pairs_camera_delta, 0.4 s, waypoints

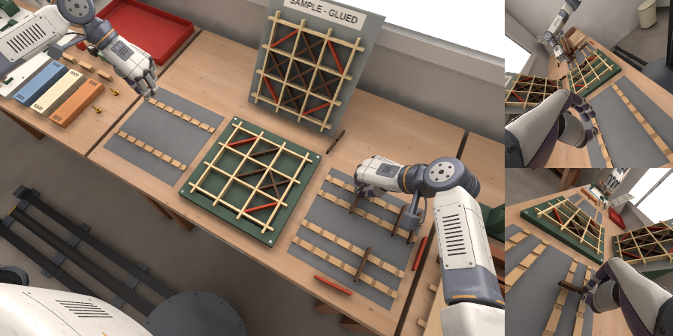R 265 57 746, -2 41 91, -79 -56 24, 0, tips 15 36 124, 17 52 126, 6 43 67, -10 40 60, -20 39 54. L -284 -197 789, 6 45 89, -86 -43 27, 17, tips 15 -31 124, 24 -62 125, 6 -62 125, -10 -40 66, -21 -39 59. Camera 740, -5 -45 -89

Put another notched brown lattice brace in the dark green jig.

R: position x=-60 y=-29 z=-24 rotation rx=-1.4 ry=-2.9 rz=-9.1 thumb thumb_x=+1 thumb_y=+12 thumb_z=-3 index index_x=+1 index_y=-5 index_z=-2 middle middle_x=+0 middle_y=+0 middle_z=+0 ring ring_x=+0 ring_y=+0 ring_z=+0 little little_x=+0 little_y=+0 little_z=+0 | L: position x=+0 y=+0 z=+0 grip=+1 thumb thumb_x=+0 thumb_y=+1 thumb_z=-1 index index_x=+0 index_y=+0 index_z=+0 middle middle_x=+0 middle_y=+0 middle_z=+0 little little_x=+0 little_y=+0 little_z=+0
